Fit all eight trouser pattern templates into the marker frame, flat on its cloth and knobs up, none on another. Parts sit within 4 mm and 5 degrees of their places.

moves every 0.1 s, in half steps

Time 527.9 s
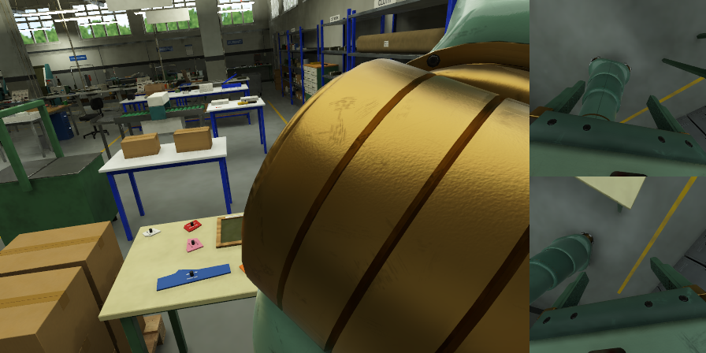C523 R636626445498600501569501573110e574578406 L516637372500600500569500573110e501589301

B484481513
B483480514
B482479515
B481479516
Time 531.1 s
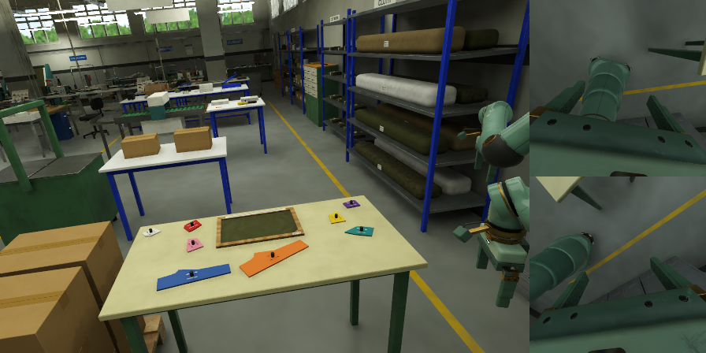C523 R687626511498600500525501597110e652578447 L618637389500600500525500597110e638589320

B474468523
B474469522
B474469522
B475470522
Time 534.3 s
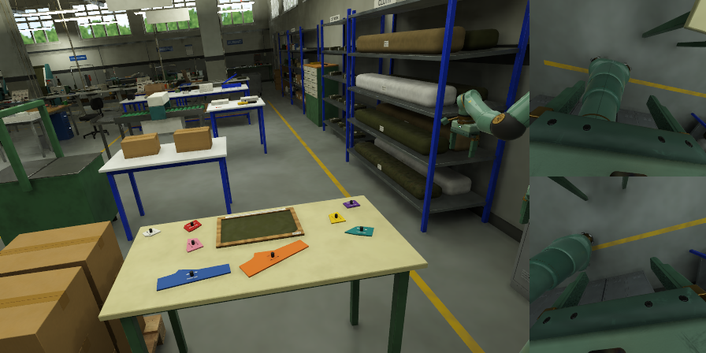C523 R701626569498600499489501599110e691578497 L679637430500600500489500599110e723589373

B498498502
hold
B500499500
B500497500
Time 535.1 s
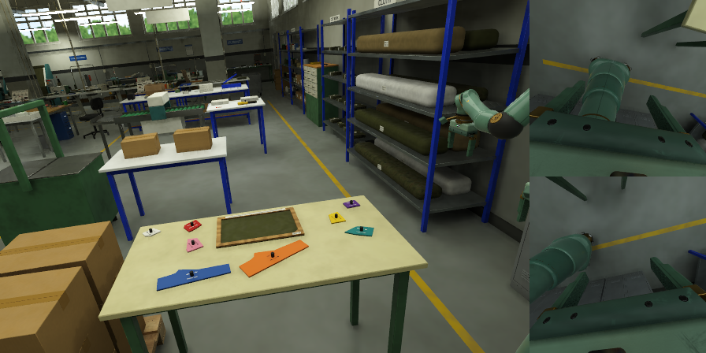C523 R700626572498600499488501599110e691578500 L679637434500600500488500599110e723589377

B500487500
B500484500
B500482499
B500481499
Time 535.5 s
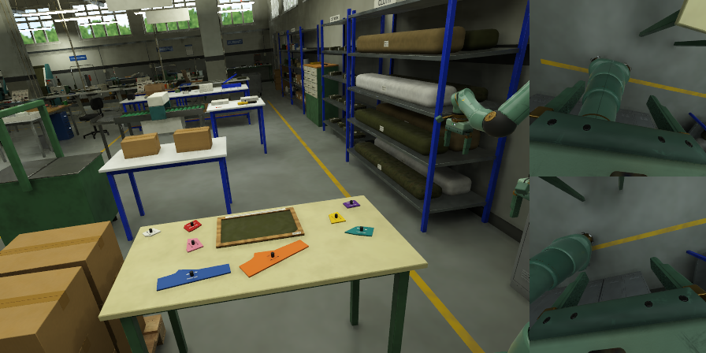C523 R700626579498600499489501599110e690578507 L678637440500600500489500599110e722589383

B500479500
B500477500
B500475500
B500474500
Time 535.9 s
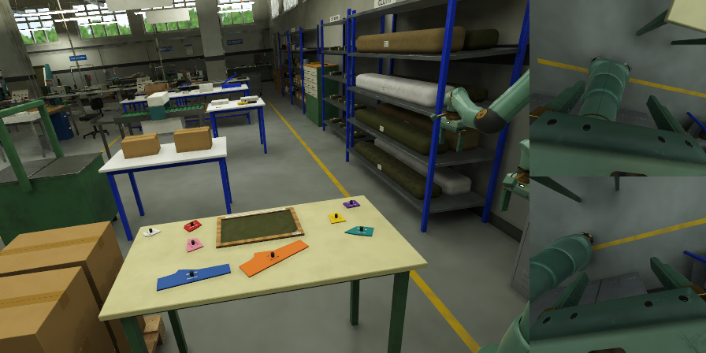C523 R699626589498600499489501599110e689578517 L677637450500600500489500599110e721589394

B500472500
B500470500
B500468500
B500466499
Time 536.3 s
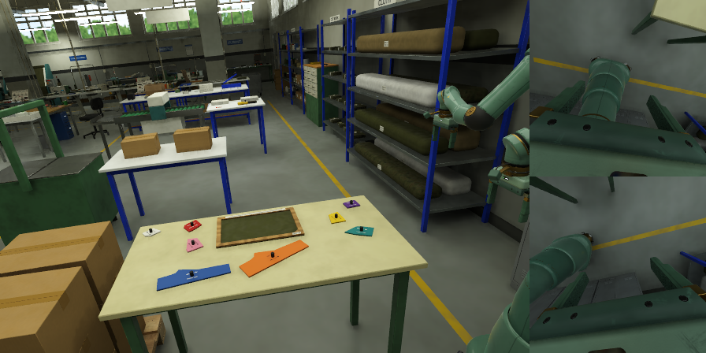C523 R697626602498600499489501599110e687578530 L675637463500600500489500599110e719589407

B500465499
B500464500
B500462500
B500461500
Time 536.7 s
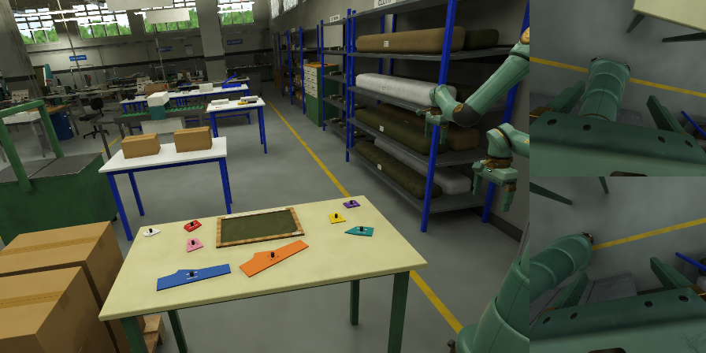C523 R695626618498600499489501599110e686578547 L674637480500600500489500599110e717589423

B500460500
B500458500
B500457499
B500457499
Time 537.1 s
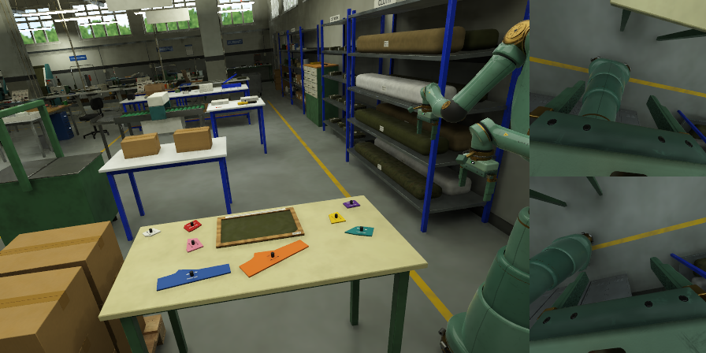C523 R694626637498600499489501599110e684578565 L671637498500600500489500599110e715589441

B500456500
B500455500
B500454499
B500453499
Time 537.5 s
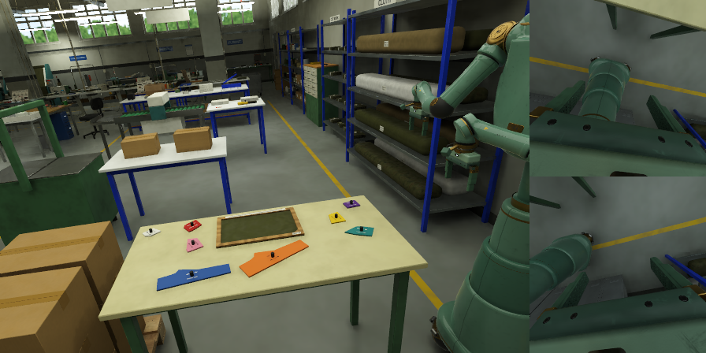C523 R692626656498600499489501599110e681578585 L669637518500600500489500599110e713589461

B500453500
B500452500
B500452500
B500452500
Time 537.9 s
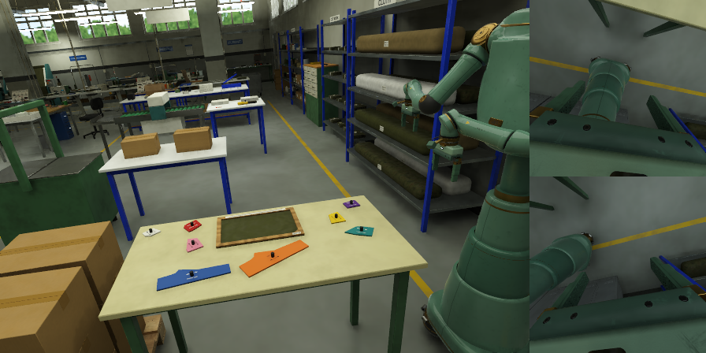C523 R689626678498600499489501599110e679578606 L667637539500600500489500599110e711589482

B500452499
B500452499
B500451500
B500452500
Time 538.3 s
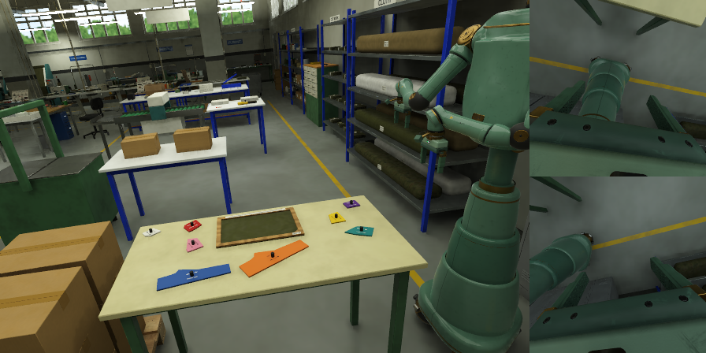C523 R687626699498600499489501599110e677578627 L665637560500600500489500599110e708589503

B500451499
B500452499
B500453500
B500453500
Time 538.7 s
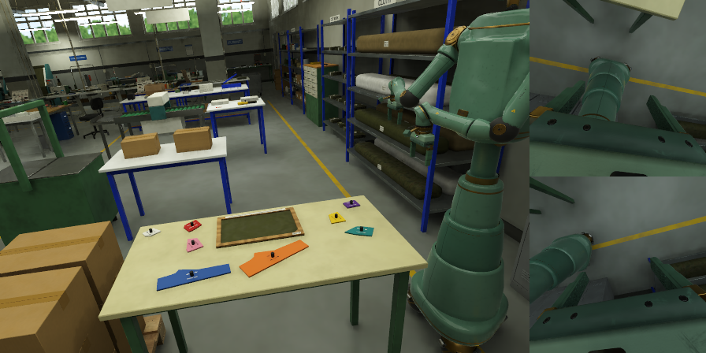C523 R685626720498600499489501599110e675578648 L662637582500600500489500599110e706589525

B500454500
B500454500
B500455499
B500456499
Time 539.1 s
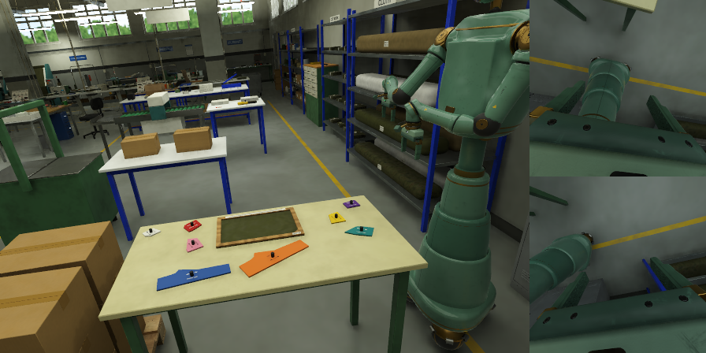C523 R683626741498600499490501599110e673578669 L660637602500600500489500599110e704589545

B500457500
B500458500
B500459500
B500461500
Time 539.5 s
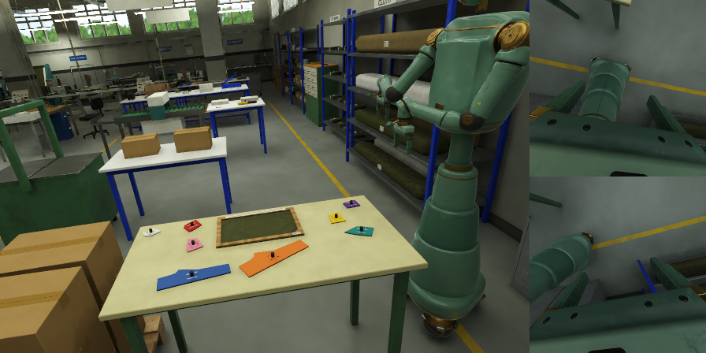C523 R681626759498600499490501599110e671578687 L658637621500600500489500599110e702589563

B500462499
B500462499
B500464500
B500466500
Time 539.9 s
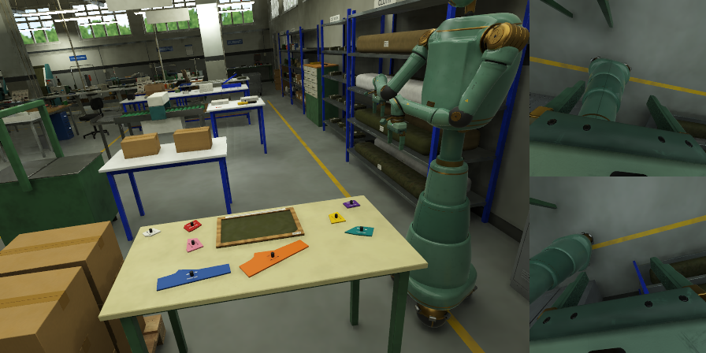C523 R680626776498600499490501599110e669578704 L657637637500600500490500599110e700589580

B500467500
B500469500
B500470500
B500472499
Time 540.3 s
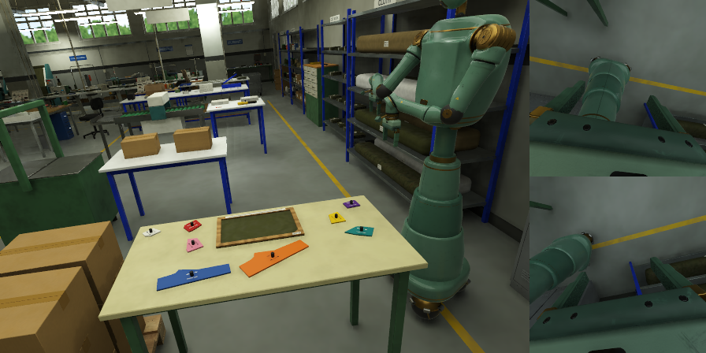C523 R678626790498600499490501599110e668578718 L655637651500600500490500599110e699589594

B500474499
B500476500
B500478500
B500480500
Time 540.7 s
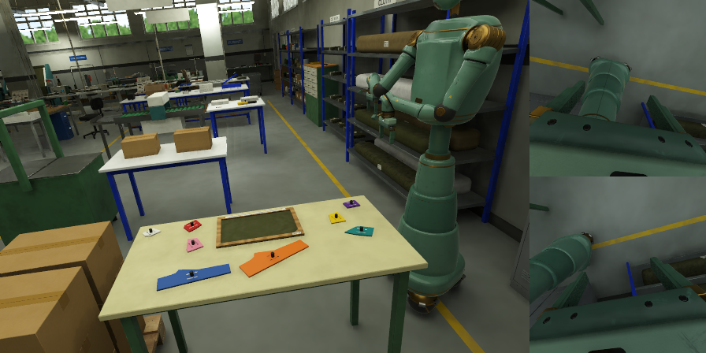C523 R677626801498600499490501599110e667578729 L654637662500600500490500599110e697589605

B500481500
B500483500
B500486500
B500488500
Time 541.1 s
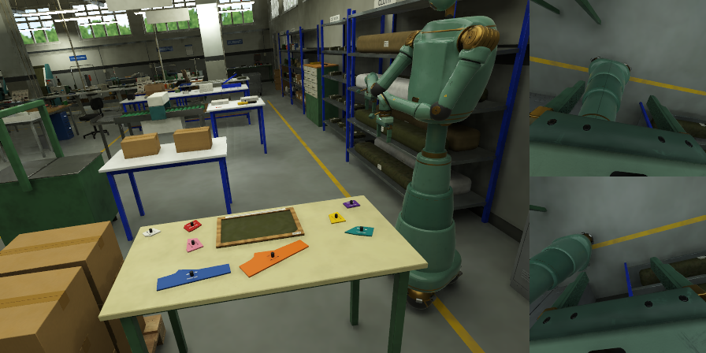C523 R677626808498600499490501599110e666578736 L653637670500600499490500599110e697589612

B500489500
B500492500
B500494500
B500496500
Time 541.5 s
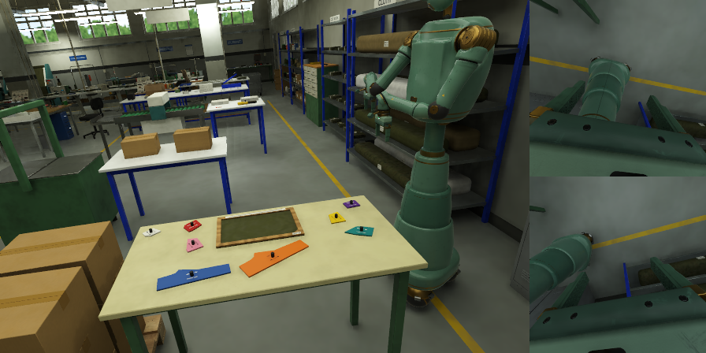C523 R676626812498600499490501599110e666578740 L653637673500600500490500599110e696589616

hold
hold
hold
hold
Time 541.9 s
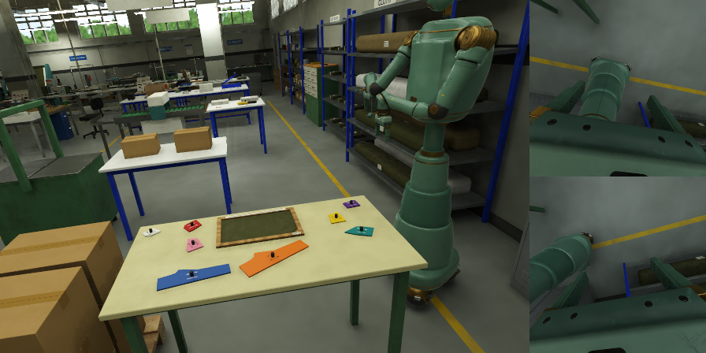C523 R676626812498600499490501599110e666578740 L653637674500600500490500599110e696589616

B502498502
B503496504
B504495505
B506494507
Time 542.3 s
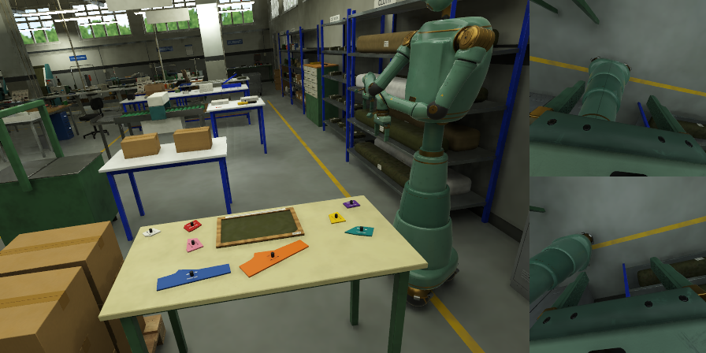C523 R674626813498600499489501599110e664578741 L652637674500600500489500599110e695589617

B508492509
B509490510
B510489512
B512487514
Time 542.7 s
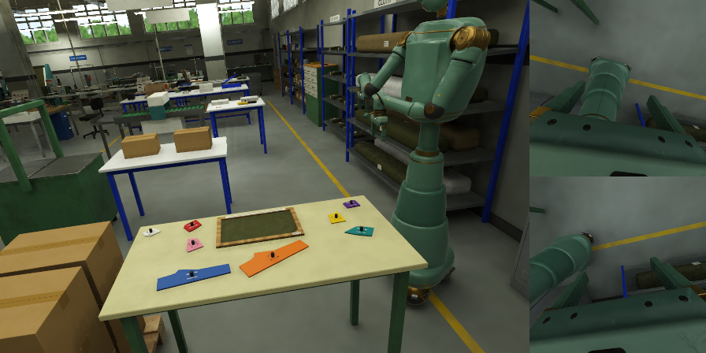C523 R665626815498600499486501599110e657578743 L647637676500600500486500599110e693589620

B513485515
B514484517
B516483519
B518481520
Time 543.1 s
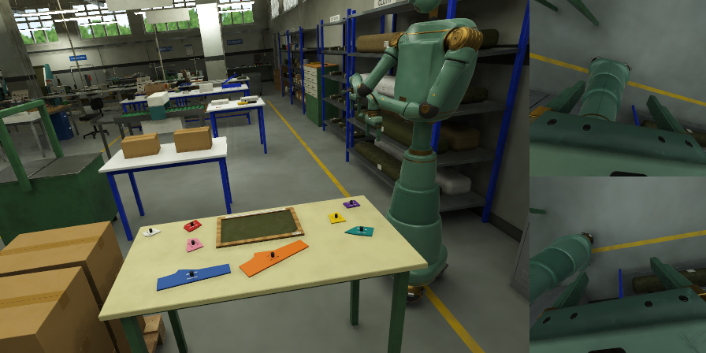C523 R651626818498600499481501598110e646578745 L640637678500600500481500598110e688589625

B519480522
B520479523
B521477524
B522476526
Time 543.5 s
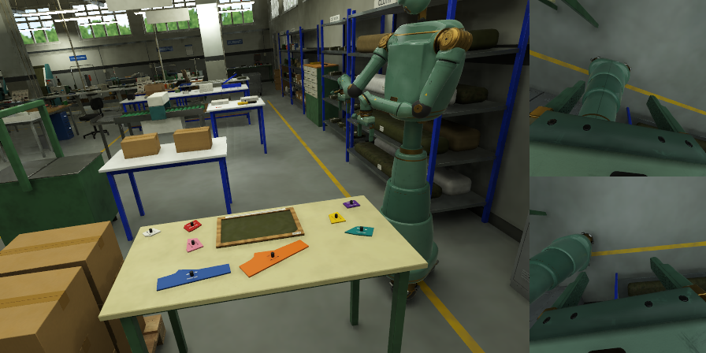C523 R630626821499600499474501596110e632578748 L630637680500600500474500596110e682589631

B523475527
B525473528
B526472530
B527472531
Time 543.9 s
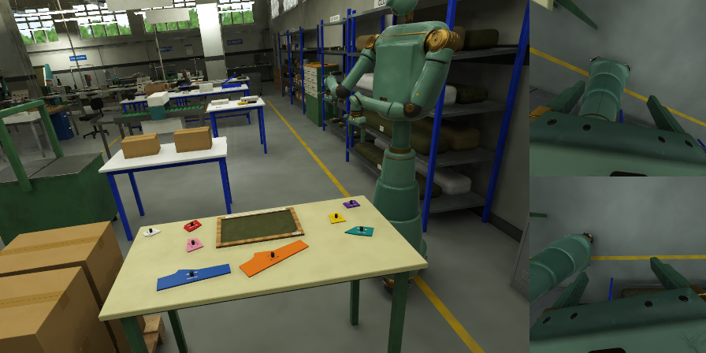C523 R605626822499600499465501594110e613578750 L617637682500600500465500594110e673589637

B528471532
B529469533
B530468534
B530468535
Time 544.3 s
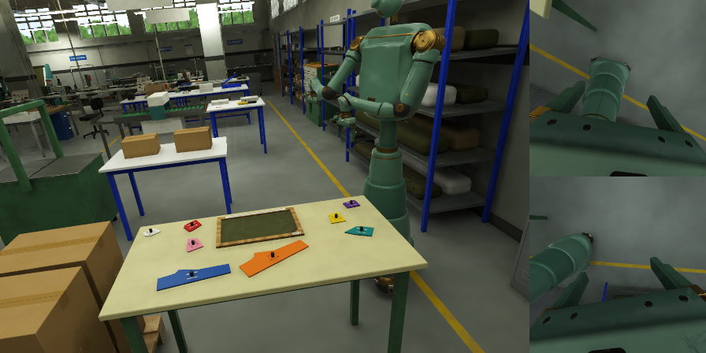C523 R576626821499600499456501590110e591578750 L602637683500600500456500590110e663589644

B531467536
B533466537
B534465538
B534464539
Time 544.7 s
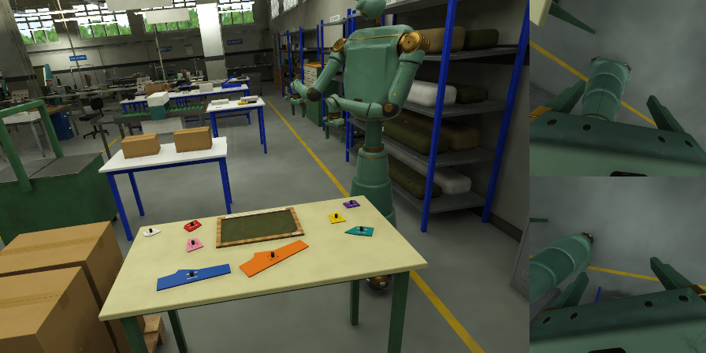C523 R544626816499600499446501584110e567578747 L586637682500600500446500584110e650589650

B534464540
B535463540
B535463540
B536463541
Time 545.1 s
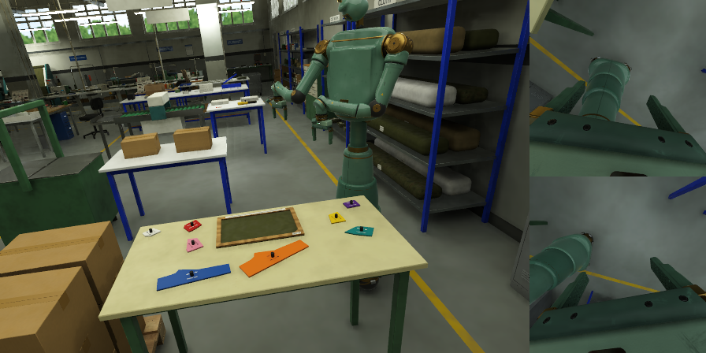C523 R510626807499600498436501577110e541578742 L568637679500600500436500577110e636589656

B536463541
B536462541
B537461542
B537461542
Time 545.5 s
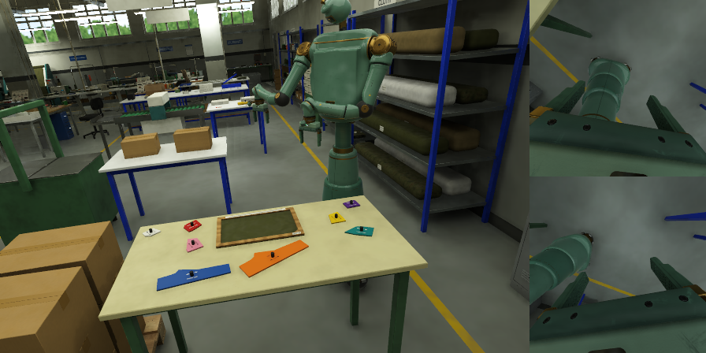C523 R477626793499600498427501568110e516578732 L550637674500600500427500568110e620589659

B537461542
B538461543
B537461542
B537461542
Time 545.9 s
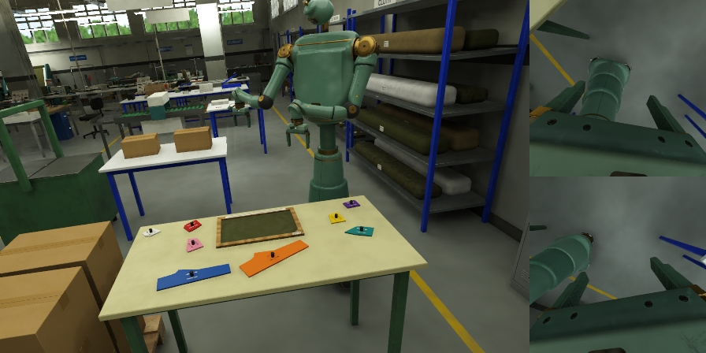C523 R444626775500600498419501558110e491578720 L532637666500600500419500558110e604589661

B538461543
B537462542
B536462542
B537462542
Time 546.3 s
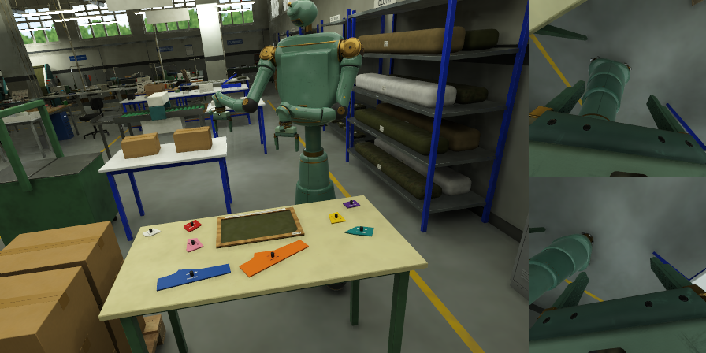C523 R414626752500600498412501547110e468578704 L516637656500600500412500547110e588589660

B536463540
B535463540
B534464540
B534464539
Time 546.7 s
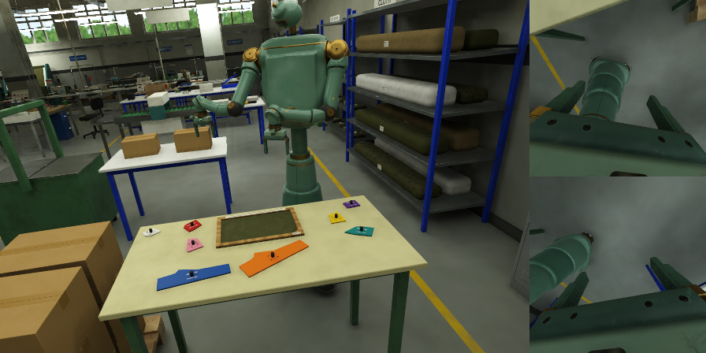C523 R389626727500600498407501536110e448578686 L502637644500600500407500535110e573589657

B534465538
B533465537
B533465537
B531467536
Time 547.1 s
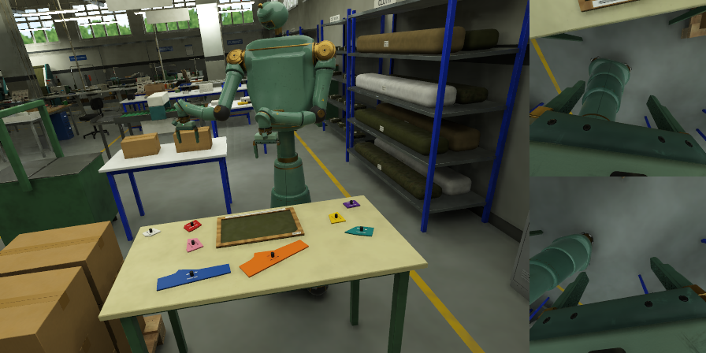C523 R368626701500600498403501524110e432578667 L490637632500600500403500524110e559589653

B530468535
B530469534
B529469533
B528470533
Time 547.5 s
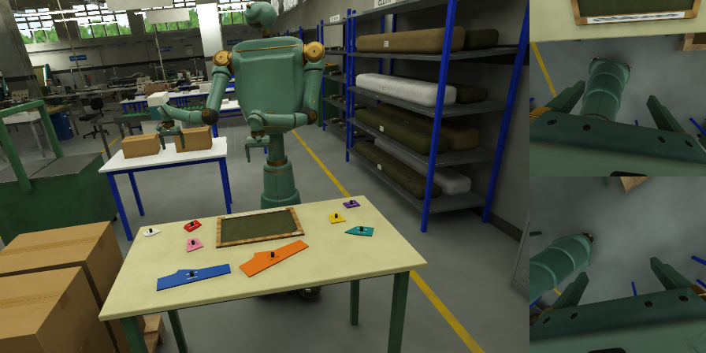C523 R352626676500600498401501514110e419578648 L481637620500600500401500514110e547589648

B527471531
B526473529
B525474529
B524475527
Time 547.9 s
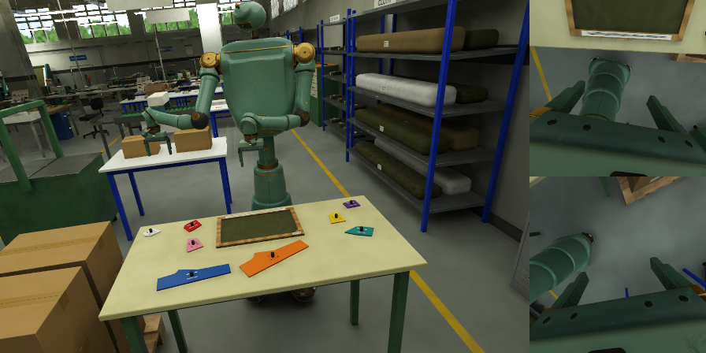C523 R340626652501600498400501505110e410578631 L474637608500600500400500505110e537589642

B522476525
B521477524
B520479523
B518480522
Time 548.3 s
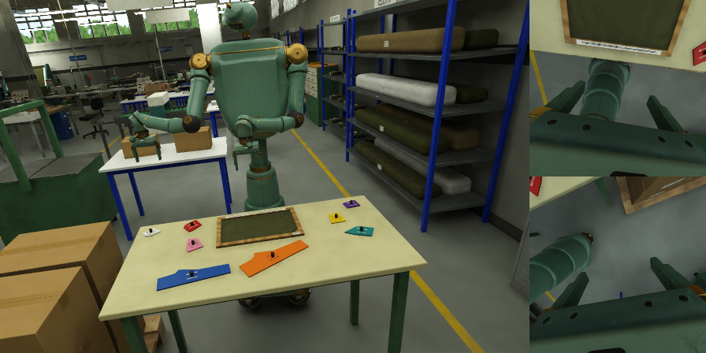C523 R332626632501600498400501497110e403578616 L468637598500600500400500497110e529589637

B517481520
B516483518
B515484517
B513486515
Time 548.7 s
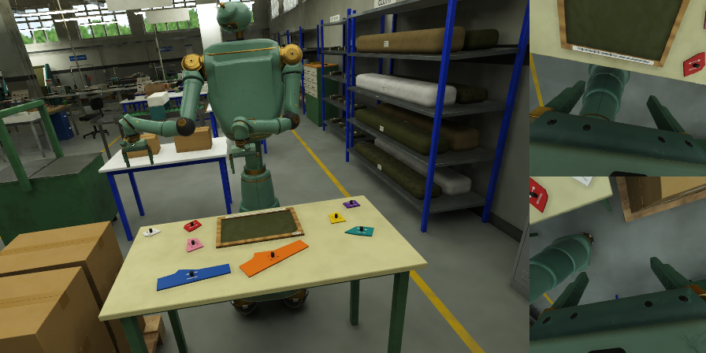C523 R327626616501600499400501492110e399578604 L465637590500600500400500492110e523589633

B511488514
B510489512
B509490510
B507492509
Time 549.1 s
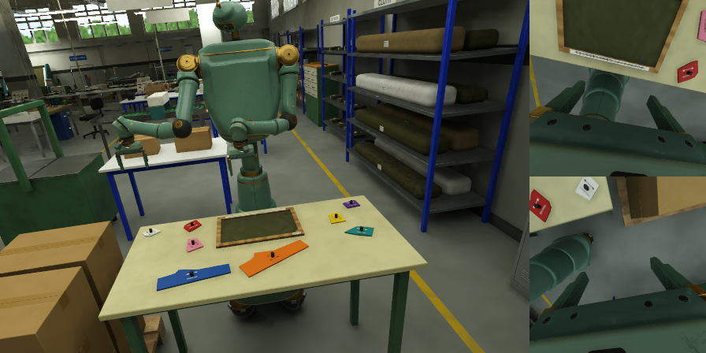C523 R324626606501600499401501488110e396578597 L463637585500600500401500488110e520589630

B506493507
B505495505
B503497503
hold
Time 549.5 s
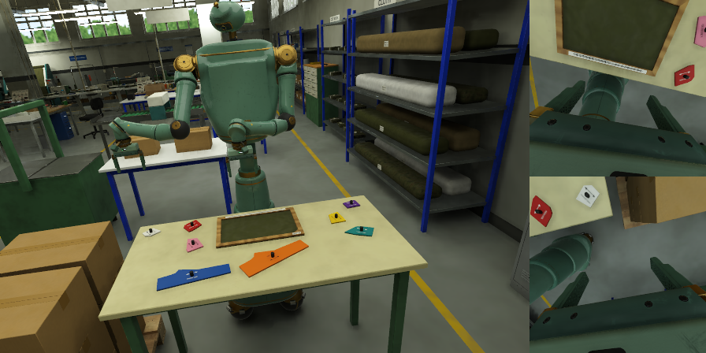C523 R323626601501600499401501486110e395578593 L462637583500600500401500486110e518589628

hold
hold
Re500516520
Re499538555
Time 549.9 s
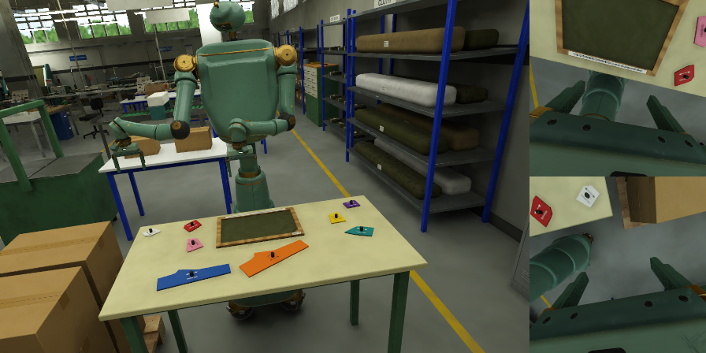C523 R323626601501600499401501486110e395580595 L462637583500600500401500486110e518589628

Re494548580
Re487546590
R500500502e482540593
Re476530594
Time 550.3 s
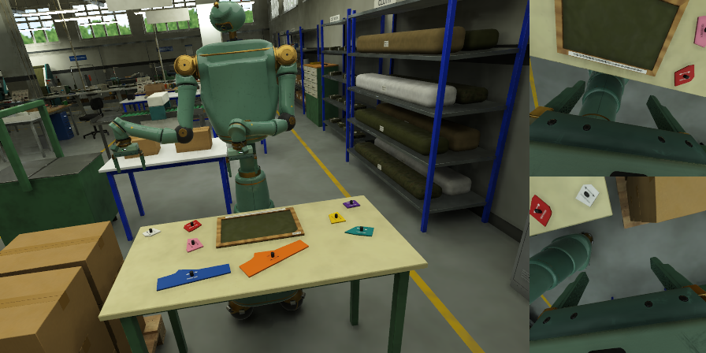C523 R323626602501600499401500486110e393589613 L462637583500600500401500486110e518589628

Re469522593
Re466514587
Re465506579
Re466500573
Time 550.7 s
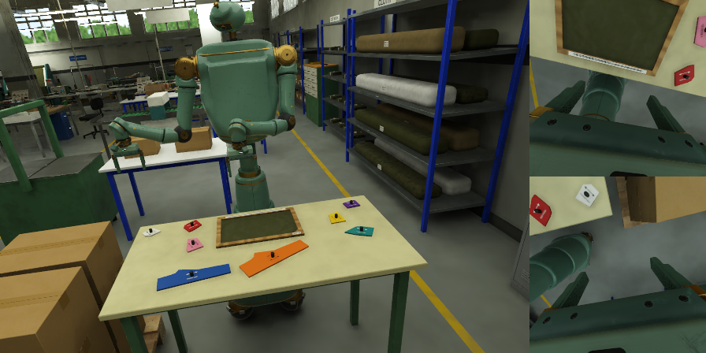C523 R323626601501600499401500486110e386593632 L462637583500600500401500486110e518589628

Re465494567
Re466490559
Re467488555
Re464486551
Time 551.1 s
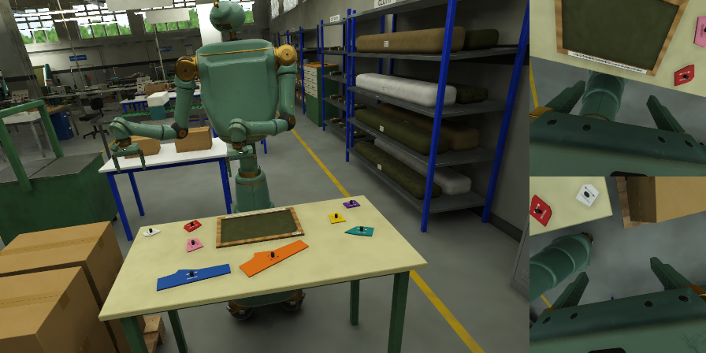C523 R323626601501600499401501486110e378591645 L462637583500600500401500486110e518589628

R504498497e476488537 L504500499
R510498496 L508500497
R519498491 L517498491
R532498484 L527498483
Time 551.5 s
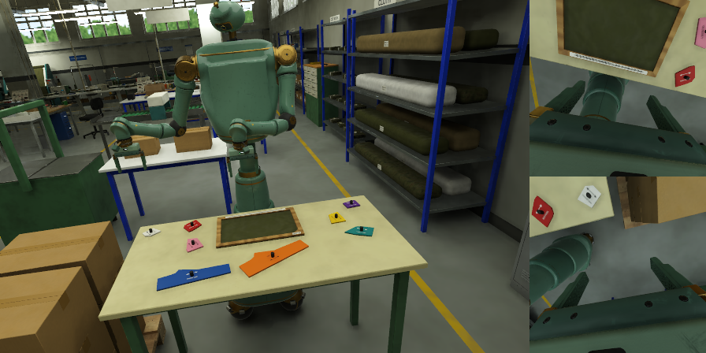C523 R325626601501600499401501486110e376589650 L464637582500600500401500486110e520589628

R545498478 L539498477
R558498474 L550500471
R571498465 L559500465
R580498460e524508498 L566500462
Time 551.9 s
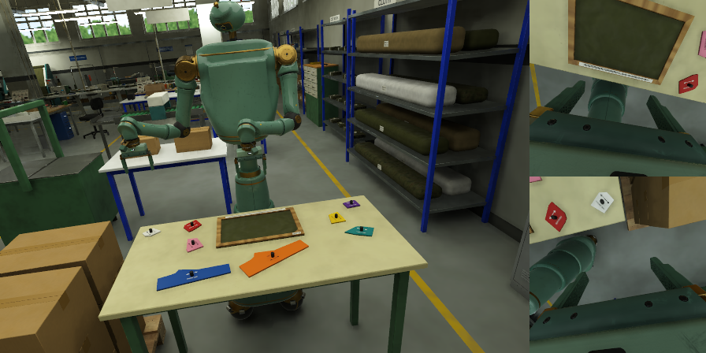C523 R338626595501600499401500486110e382591649 L475637576500600500401500486110e526588626

R582498457e518506499 L572498461
R584498459e517506495 L574500461
R584496459e518506489 L574500461
R584496457e521506482 L578500458
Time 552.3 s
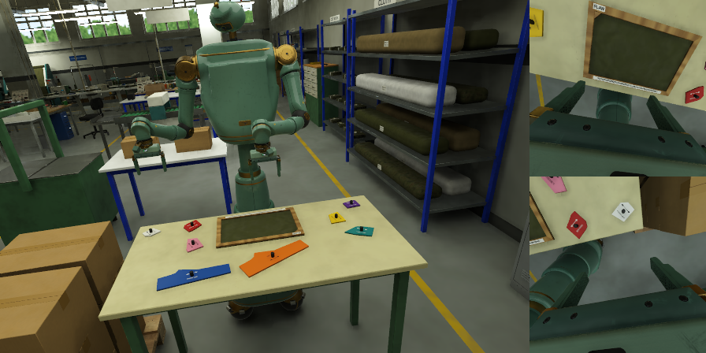C523 R356625585500600499401500486110e386593648 L491637567500600500401500486110e536586624

R584496457e523506478 L578500458
R586496457e522506476 L576498456
R586496457e521506472 L574498457
R582496459e523504470 L574500457
